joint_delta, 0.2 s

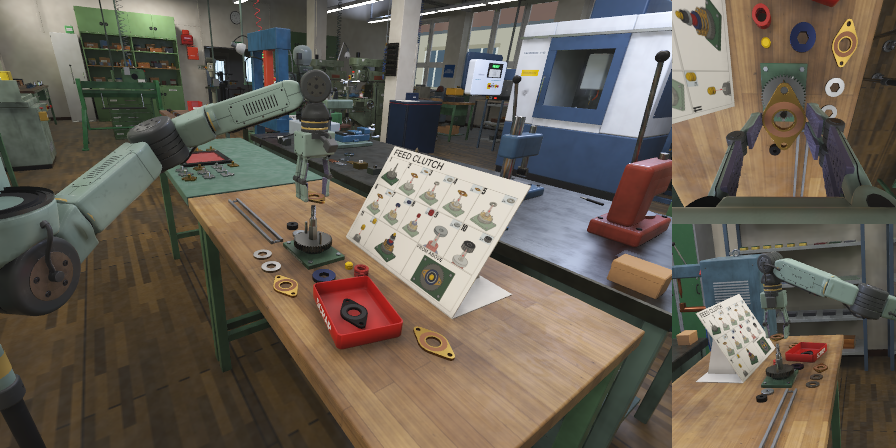R joints -56 108 75 73 76 109 64, 770 170 1037, 0 0 -100, -100 -7 0, 55. Torso joints 618. Base. Camera 406 -575 1304, 46 80 -39, 87 -49 4

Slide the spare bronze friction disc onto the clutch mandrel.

R496495503506505496507494 B500500500
